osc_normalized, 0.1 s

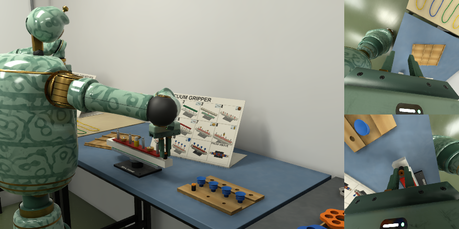R 400 -292 111, 0 1 -100, -98 19 0, 15. L 283 345 289, -1 -1 -100, 98 18 -1, 37. Base. Camera -465 -1359 586, 63 74 -23, 76 -65 -1

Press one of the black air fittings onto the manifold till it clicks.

[0.002, -0.001, -0.018, 0.000, 0.000, 0.000, 1.00, 0.000, 0.000, 0.000, 0.000, 0.000, 0.000, 0.33, 0.000, 0.000, 0.000]
